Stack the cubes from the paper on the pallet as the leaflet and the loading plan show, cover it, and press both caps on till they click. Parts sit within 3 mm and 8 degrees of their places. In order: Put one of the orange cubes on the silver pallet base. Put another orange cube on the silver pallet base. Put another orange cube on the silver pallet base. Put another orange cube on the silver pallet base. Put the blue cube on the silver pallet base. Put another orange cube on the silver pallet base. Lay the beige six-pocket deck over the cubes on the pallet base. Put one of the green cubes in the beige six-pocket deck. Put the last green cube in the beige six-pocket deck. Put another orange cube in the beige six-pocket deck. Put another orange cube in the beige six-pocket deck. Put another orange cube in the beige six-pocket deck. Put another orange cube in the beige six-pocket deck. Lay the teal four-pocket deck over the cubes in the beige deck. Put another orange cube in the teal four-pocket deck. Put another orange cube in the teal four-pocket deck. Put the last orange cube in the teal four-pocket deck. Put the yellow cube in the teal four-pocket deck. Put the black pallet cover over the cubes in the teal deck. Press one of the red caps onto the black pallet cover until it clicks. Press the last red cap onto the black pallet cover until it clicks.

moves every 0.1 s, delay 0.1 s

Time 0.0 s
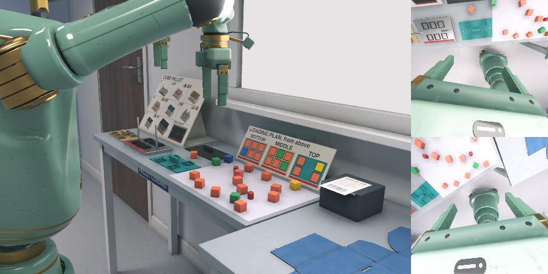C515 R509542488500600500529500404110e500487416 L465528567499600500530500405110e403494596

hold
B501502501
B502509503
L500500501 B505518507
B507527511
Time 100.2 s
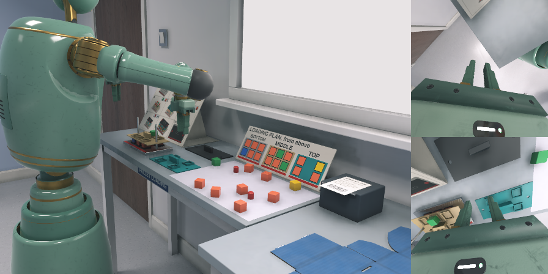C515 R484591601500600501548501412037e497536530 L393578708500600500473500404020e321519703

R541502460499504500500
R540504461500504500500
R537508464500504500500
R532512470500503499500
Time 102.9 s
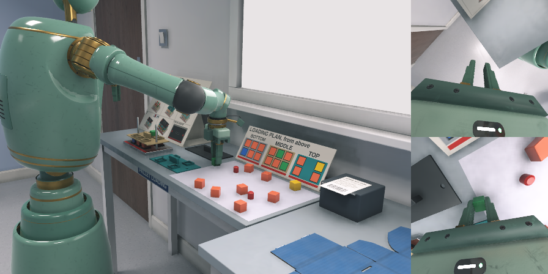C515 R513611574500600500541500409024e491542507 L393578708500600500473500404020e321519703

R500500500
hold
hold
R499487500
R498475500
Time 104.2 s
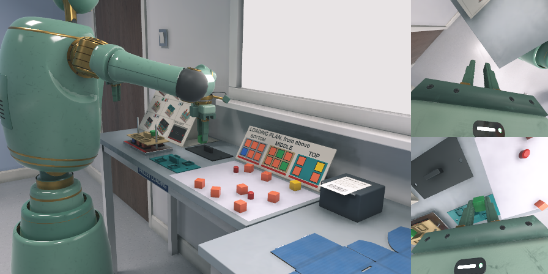C515 R499591578501600500542500409024e493533506 L393578708500600500473500404020e321519704

R450497515500496500500
R447499517500496500500
R447499520500496501500
R449499523500495501500
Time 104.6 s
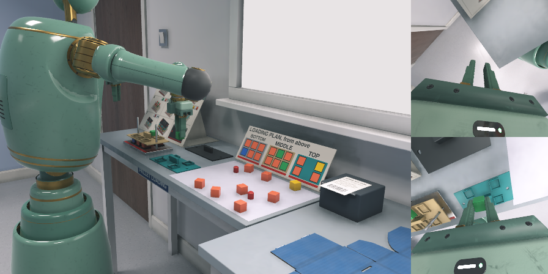C515 R475589586501600500548500412024e496534517 L393578708500600500473500404020e321519704

R452500526500495501500
R456500529500496500500e502507553
R462499532500496500500e498506553
R468499534500496501500e495504551
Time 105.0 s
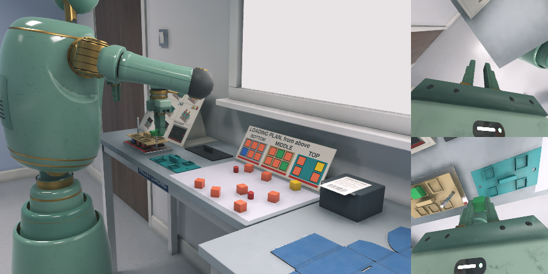C515 R457589598500600499554499416024e497536539 L393578708500600500473500404020e321519704

R472500538501497501500e491502550
R474501539501498500500e488503548
R479502533501498500500
R485504523
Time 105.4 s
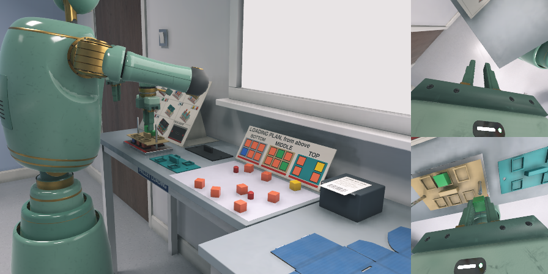C515 R446590614500600499557499418024e492537559 L393578708500600500473500404020e321519704

R493503512
R498501504
hold
hold
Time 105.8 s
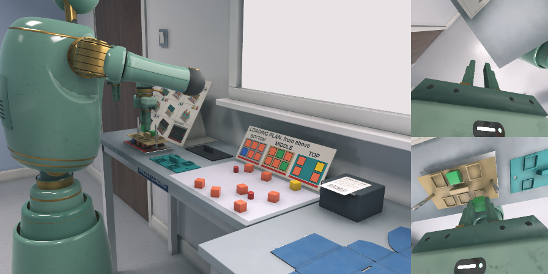C515 R444591617500600500557500418024e491538562 L393578708500600500473500404020e321519704

hold
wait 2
R500508499
R499517499500501500500
R499519499
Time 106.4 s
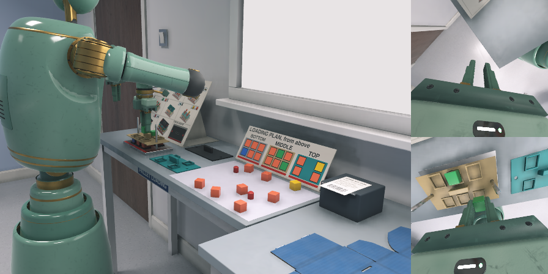C515 R444594617500600500557500418024e490540561 L393578708500600500473500404020e321519704

R500516500
R500512500
R500508500
R500504500
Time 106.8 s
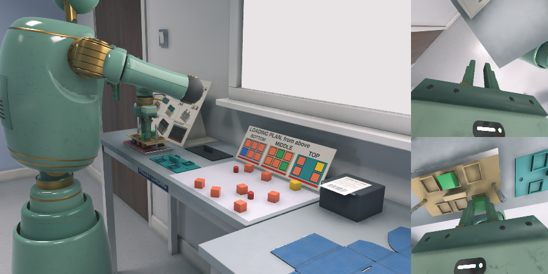C515 R444600617500600500556500417024e489544561 L393578708500600500473500404020e321519704

hold
hold
hold
R500500499500500500515
R500500499500500500507
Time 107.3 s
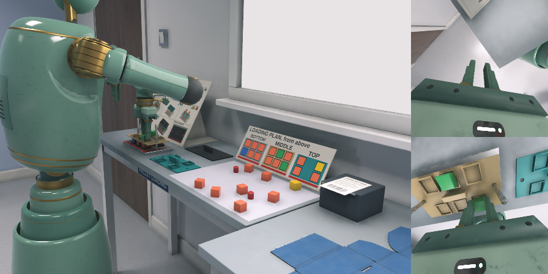C515 R444600617500600500556500417025e489545560 L393578708500600500473500404020e321519704

hold
R499499500
R499494499e500499500
R500484499e503491501
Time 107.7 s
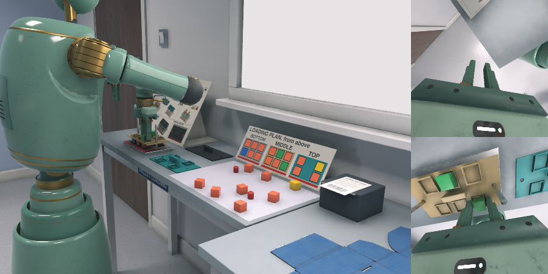C515 R444600617500600500556500417031e489545560 L393578708500600500473500404020e321519704

R504479493e507485495
R510480482e511484484
R518485470500500500506e514489468
R525491459500499500500e515493452
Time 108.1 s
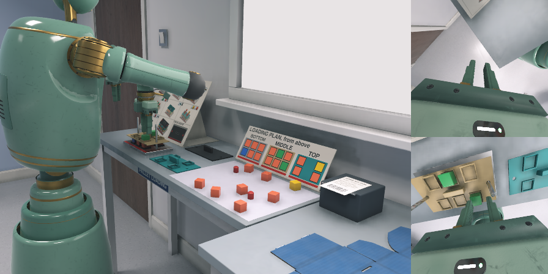C515 R446593613500600500556500417031e492540557 L393578708500600500473500404020e321519704

R529496454500497500500e511496442
R532499452499496500500e506498436
R535500453499495500500
R537501456499495500500
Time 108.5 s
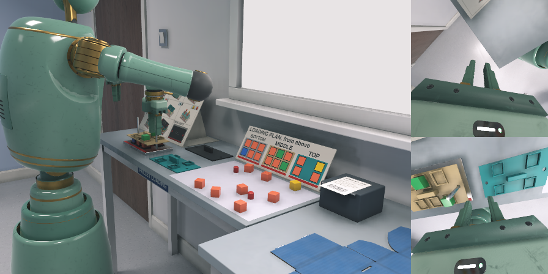C515 R458591595500600501559501419037e497538534 L393578708500600500473500404020e321519703

R540500459500495500500
R542500461500495500500
R544500462499495500500
R545500463499496499500
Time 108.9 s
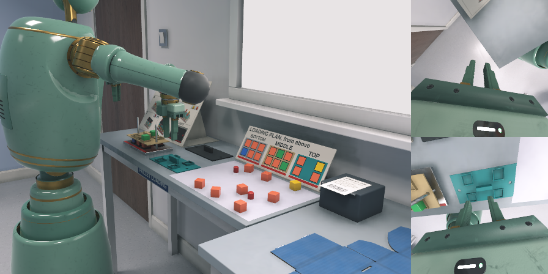C515 R476591576499600501566501425037e492534503 L393578708500600500473500404020e321519703

R545500465500496499500
R546500466500495500500
R547500467500495500500
R547500468500495499500
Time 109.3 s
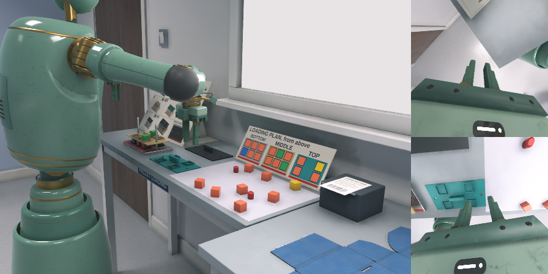C515 R496591561499600500571501429037e485529489 L393578708500600500473500404020e321519703

R548500469500495499500
R550500471500495499500
R551500473500495499500
R553499476500495499500
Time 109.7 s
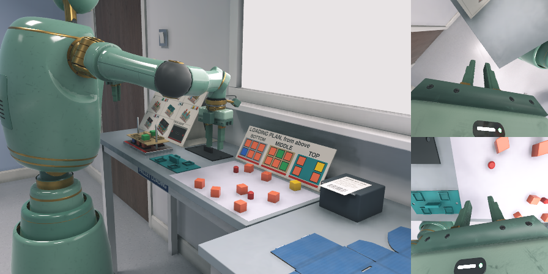C515 R516591548499600500576501434037e483528485 L393578708500600500473500404020e321519703

R554500480500496499500
R555501484500496499500
R552506487
R547512490
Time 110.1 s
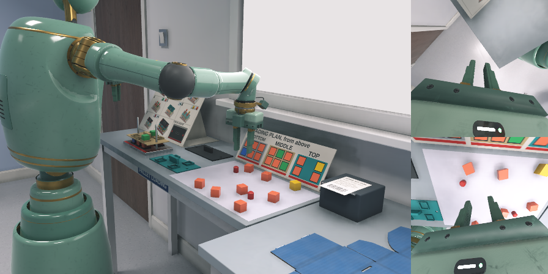C515 R536591540499600501579501439037e486529490 L393578708500600500473500404020e321519703

R535518493
R522522496499499498500
R510519499
R503510500
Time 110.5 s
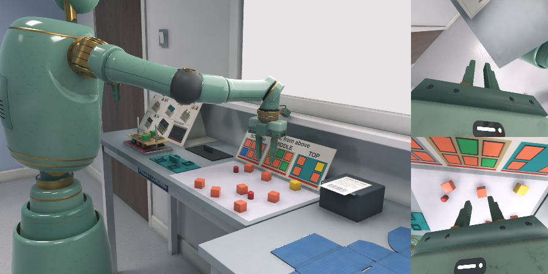C515 R552599536499600500580501440037e490535501 L393578708500600500473500404020e321519704

R500502501
hold
hold
hold
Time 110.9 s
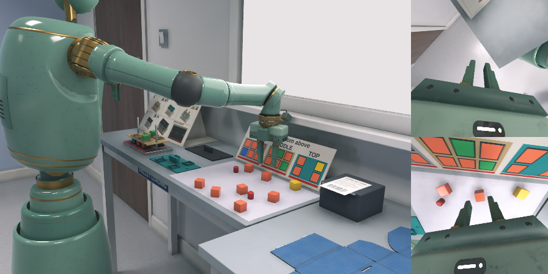C515 R552601536500600500580500440037e490535501 L393578708500600500473500404020e321519703

R500509500500502500500
R500517500500503500500
R500520500500503500500
R500517500
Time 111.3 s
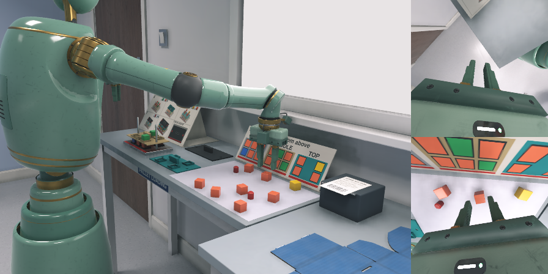C515 R552604536500600500579500438037e490537502 L393578708500600500473500404020e321519704

R499513500
R499510500
hold
R500501500
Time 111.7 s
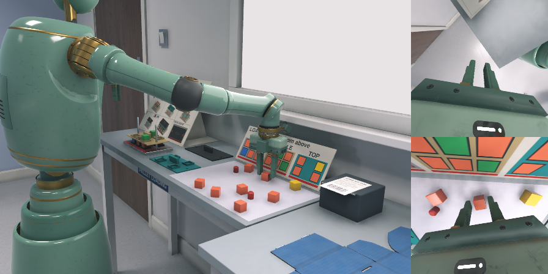C515 R552610536500600499578500437037e490539503 L393578708500600500473500404020e321519704

hold
R500500500501500500481
hold
R499499499500500500500
